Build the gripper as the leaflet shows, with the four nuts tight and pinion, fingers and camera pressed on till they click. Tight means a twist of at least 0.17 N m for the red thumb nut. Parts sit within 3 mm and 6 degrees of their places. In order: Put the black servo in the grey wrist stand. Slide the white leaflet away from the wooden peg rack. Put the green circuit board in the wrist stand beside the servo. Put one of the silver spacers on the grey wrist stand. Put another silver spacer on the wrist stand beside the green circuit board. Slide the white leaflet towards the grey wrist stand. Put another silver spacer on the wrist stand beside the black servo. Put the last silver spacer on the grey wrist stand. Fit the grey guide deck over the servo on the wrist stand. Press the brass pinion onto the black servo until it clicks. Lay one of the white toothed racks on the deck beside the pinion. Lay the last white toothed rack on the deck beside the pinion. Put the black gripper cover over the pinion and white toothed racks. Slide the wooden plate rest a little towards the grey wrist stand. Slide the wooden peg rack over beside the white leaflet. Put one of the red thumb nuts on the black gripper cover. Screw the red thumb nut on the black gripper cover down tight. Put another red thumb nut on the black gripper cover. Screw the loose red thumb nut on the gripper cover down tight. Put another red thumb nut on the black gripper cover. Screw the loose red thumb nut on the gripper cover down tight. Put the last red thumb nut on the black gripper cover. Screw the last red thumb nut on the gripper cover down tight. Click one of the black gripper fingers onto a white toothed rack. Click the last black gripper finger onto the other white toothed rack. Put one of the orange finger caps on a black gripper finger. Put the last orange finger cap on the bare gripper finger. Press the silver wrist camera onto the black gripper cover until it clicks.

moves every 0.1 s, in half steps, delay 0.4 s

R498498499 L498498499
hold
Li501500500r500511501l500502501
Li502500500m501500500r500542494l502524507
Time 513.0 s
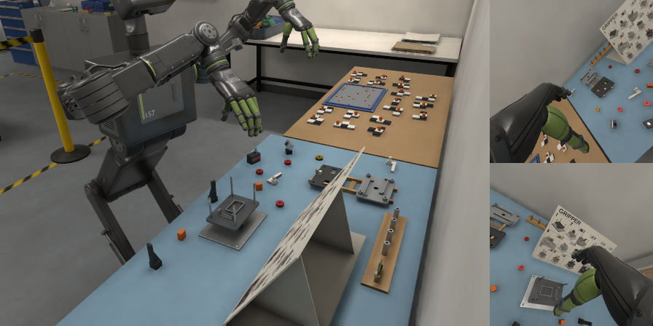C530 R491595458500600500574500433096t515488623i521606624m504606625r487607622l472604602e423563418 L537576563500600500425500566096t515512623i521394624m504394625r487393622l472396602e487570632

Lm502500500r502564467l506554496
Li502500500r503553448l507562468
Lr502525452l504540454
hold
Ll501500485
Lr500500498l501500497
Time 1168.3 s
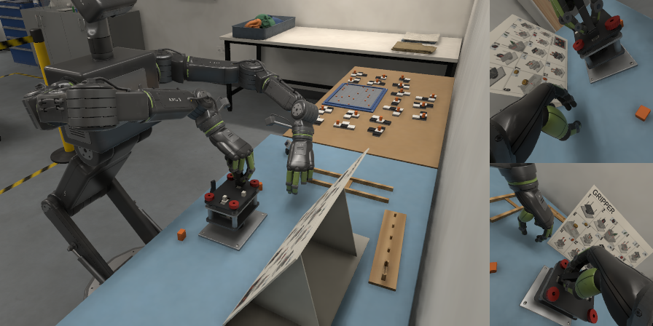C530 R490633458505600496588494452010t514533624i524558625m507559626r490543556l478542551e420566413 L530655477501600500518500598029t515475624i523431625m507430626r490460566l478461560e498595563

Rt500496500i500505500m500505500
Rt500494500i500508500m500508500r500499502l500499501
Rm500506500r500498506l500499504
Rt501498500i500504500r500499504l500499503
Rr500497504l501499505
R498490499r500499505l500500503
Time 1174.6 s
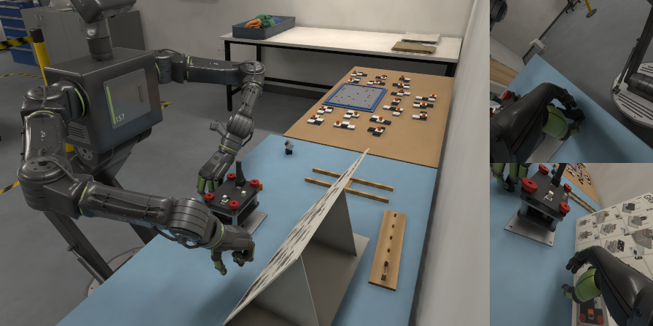C530 R486655397501600500573499568030t515525624i524569625m507569625r490540566l479539560e398597395 L469662479501600500572500569029t515475624i523431625m507430626r490460566l478461560e498596565

Lt500497500i500504500m500505500
Li500504500m500505500
Lt500497501i500504500m500505500
Lt500497500i500504500m500505500
Lt500497500i500504500m500505500
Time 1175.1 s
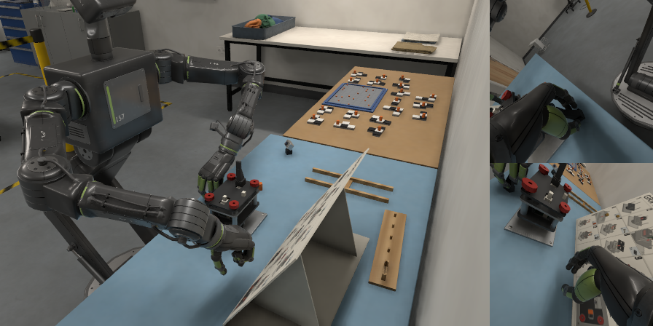C530 R486655396501600500573499568030t515525624i524569625m507569625r490540566l479539560e398597395 L469662479501600500572500569021t515472624i523435625m507436625r490460566l478461560e498596565

Lt500495500i500504500m500505500
Lt499500500i500505500m499500499
Li500505500
Lt500495499i500501500m499504499
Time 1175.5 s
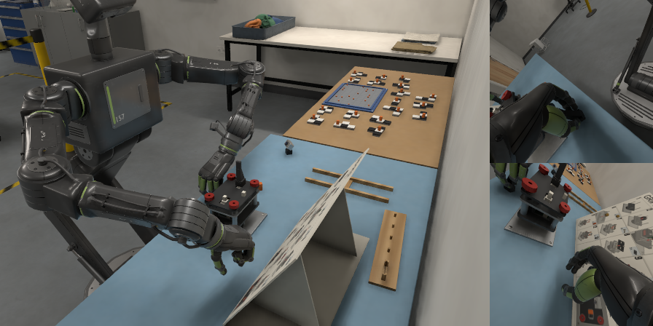C530 R486655396501600500573499568030t515525624i524569625m507569625r490540566l479539560e398597395 L469662479501600500572500569013t515469624i523440625m507442626r490460566l478461560e498596565

Lt501490498i499501499m500506499r500500498l501500498
Lt502486496i499502498m500507498r500500497
Li499503498m500507497l501499497
Lt502489497r500500497
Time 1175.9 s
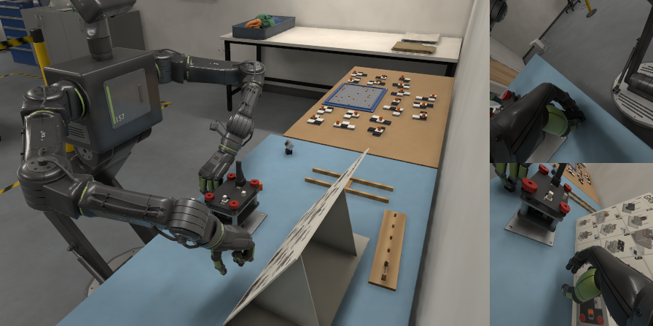C530 R486655396501600500573499568030t515525624i524569625m507569625r490540566l479539560e398597395 L469662479501600500572500569012t514470625i524444626m506442625r490460566l478461560e498596565

Lt501490497i499505498m499509496r500500497l501500497
Ll500500498
Li499504499r500500497l500500498
L499498502500498500500l500500498
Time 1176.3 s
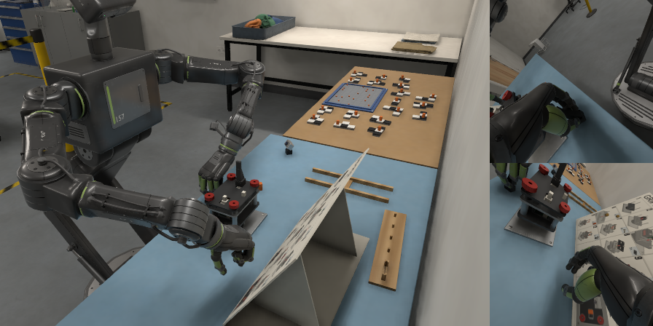C530 R486655396501600500573499568030t515525624i524569625m507569625r490540566l479539560e398597395 L468662479501600500572500569010t515467624i523442625m507442626r490460563l479461557e498596565

L499482502500496500500
L500462500500492500500r500499497l500499498
L501442496500476500500
L502428492501458498500
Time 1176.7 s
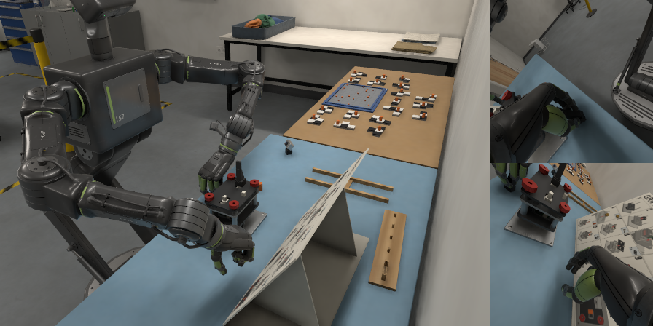C530 R486655396501600500573499568030t515525624i524569625m507569625r490540566l479539560e398597395 L468662479501600500572500569010t515468624i523443625m506443626r490460560l479460555e498596565

L502426488500446500500m500506497r500499499l500499499e500434513
L503430484500442500500
L507436477500440500500
L509440471500438500500r499499499l500499499
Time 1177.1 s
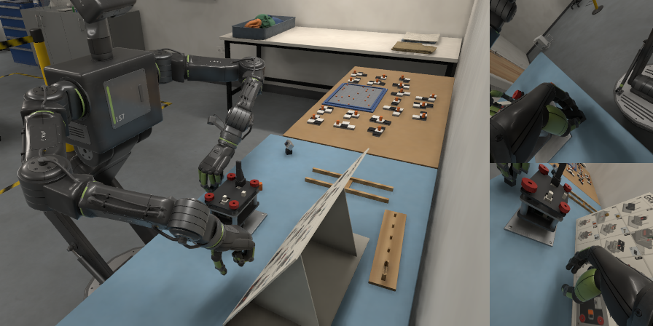C530 R486655397501600500573500568030t515525624i524569625m507569625r490540566l479539560e398597395 L469653478501600500562500579009t516468624i523442625m506444626r490459557l478459552e498589568

L512440462500436500500
L513440454500436500500
L514444448498436499500e486450443
L518450443498438499500
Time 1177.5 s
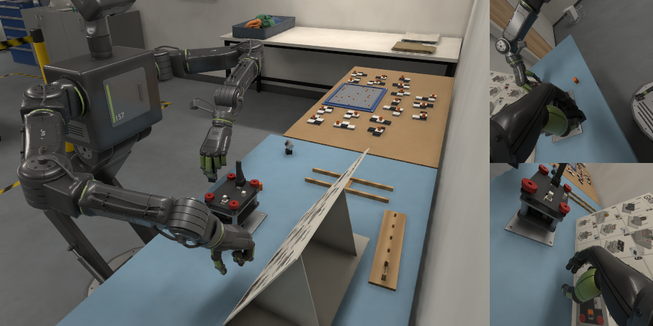C530 R486655397501600500573499568030t515525624i524569625m507569625r490540566l479539560e398597395 L470639474501600500523500597009t516468624i523442625m506444626r490458557l478459552e497575567

L518458443500438500500
L516464442500438500500
L518474443498438499500
L517482445498440499500e464478415
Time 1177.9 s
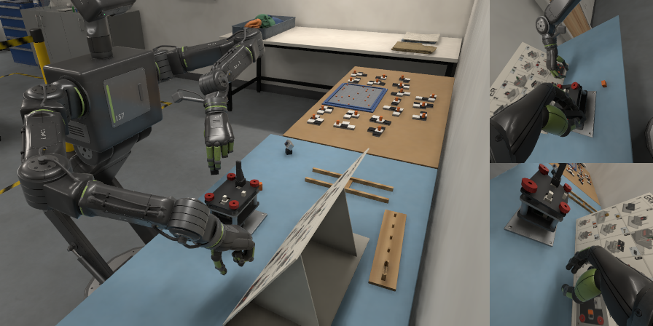C530 R486655397501600500573500568030t515525624i524569625m507569625r490540566l479539560e398597395 L474626463501600500475500597009t516468624i523442625m506444626r490458556l478458551e495565555

L516496448500446500500t499490497m500507496r500499500
L514512456501454498500
L510528469499466497500
L505534483498476499500
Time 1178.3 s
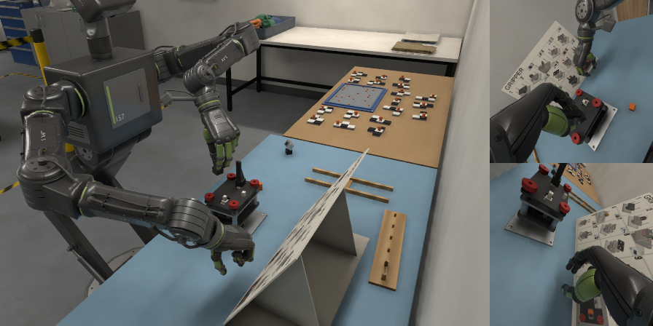C530 R486655396501600500573499568030t515525624i524569625m507569625r490540566l479539560e398597395 L479620450500600500434500575009t516468624i523442625m506444626r490458556l478458551e488559537

L502530494498486499500
L499522502498494499500
L499514504
L499508504500500500500
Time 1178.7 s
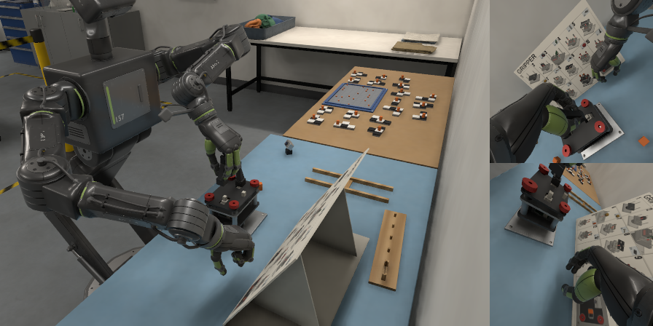C530 R486655396501600500573499568030t515525624i524569625m507569625r490540566l479539560e398597395 L481624440501600500414500551009t516468624i523443625m507444625r490457556l478458551e483562525

hold
L499498502
hold
hold
